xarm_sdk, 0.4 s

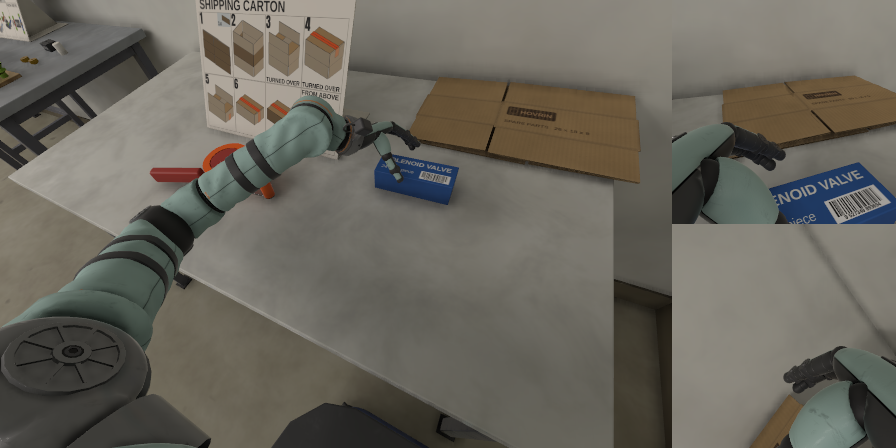R 529 -234 386, 70 70 -12, 65 -70 -30, 81, tips 13 -10 103, 18 89 104, 3 90 105. L 614 159 70, 3 -71 -71, -100 -4 0, 81, tips 13 9 104, 18 -87 105, 3 -88 105. Base. Head 29 40. Camera 208 40 452, 47 37 -80, 46 -88 -13
right.set_servo_cartesian([529.4, -233.9, 385.8, -111.6, -71.5, -24.4])
right.set_gripper_position(850)
right.move_thumb(12.6, -10.3, 103.3)
right.move_index(17.8, 89.0, 104.3)
right.move_middle(3.4, 89.6, 105.3)
left.set_servo_cartesian([614.3, 158.6, 70.2, 179.8, -45.0, -87.3])
left.set_gripper_position(850)
left.move_thumb(12.7, 8.8, 103.8)
left.move_index(18.0, -86.9, 104.8)
left.move_middle(3.2, -87.8, 105.1)
base.move(0.0, 0.0, 0.0)
head.move(28.6, 40.2)

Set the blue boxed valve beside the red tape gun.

right.set_servo_cartesian([529.3, -233.9, 386.0, -111.4, -71.6, -24.5])
left.set_servo_cartesian([614.6, 144.3, 38.7, 179.9, -44.9, -87.3])
left.move_thumb(12.7, 8.9, 104.1)
left.move_index(17.9, -86.9, 104.7)
left.move_middle(3.3, -87.5, 104.9)
base.move(0.0, -0.1, 0.0)
